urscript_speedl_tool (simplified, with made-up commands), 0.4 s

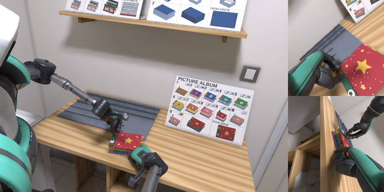R 36 680 660, 16 90 41, -66 -22 72, 0, tips 33 78 94, 29 110 121, 6 40 64, -10 37 59, -22 37 54. L -95 615 806, 0 100 5, -32 5 -95, 15, tips 15 -32 123, 24 -63 125, 6 -62 124, -9 -40 59, -21 -39 54. Base. Camera 679, 3 45 89, 100 -8 0

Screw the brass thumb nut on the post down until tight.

right: speedl(in_tool([0.000, 0.000, 0.000, 0.00, 0.00, 0.00]), a=5)
right: rq_move(255)
right: set_thumb([0.000, 0.000, 0.000])
right: set_index([0.000, 0.000, 0.000])
right: set_middle([0.000, 0.000, 0.000])
right: set_ring([0.000, 0.000, 0.000])
right: set_little([0.000, 0.000, 0.000])
left: speedl(in_tool([-0.005, -0.003, 0.005, 0.00, 0.06, 1.89]), a=5)
left: rq_move(254)
left: set_thumb([0.000, -0.010, -0.005])
left: set_index([-0.002, 0.004, -0.001])
left: set_middle([-0.002, 0.003, -0.002])
left: set_ring([-0.002, -0.002, -0.003])
left: set_little([-0.001, -0.002, -0.002])
set_base([0.000, 0.000, 0.000])
